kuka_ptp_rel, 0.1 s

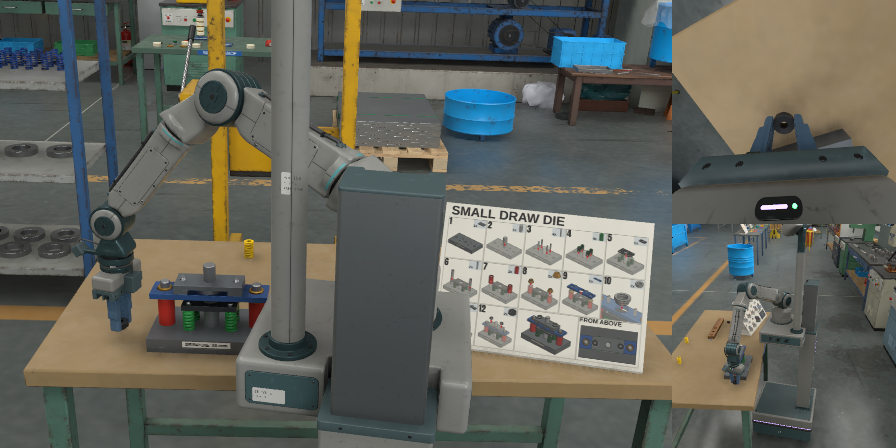R joints -64 61 16 84 -23 38 8, 221 561 39, 0 0 -100, 99 -14 0, 28. Torso joints 615. Base. Camera -1068 -55 809, 92 13 -37, 15 -99 3

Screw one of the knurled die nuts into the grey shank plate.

PTP_REL {A1 0.12, A2 -0.22, A3 0.09, A4 -0.05, A5 0.07, A6 0.28, A7 -0.14}
GRIP(18.2)
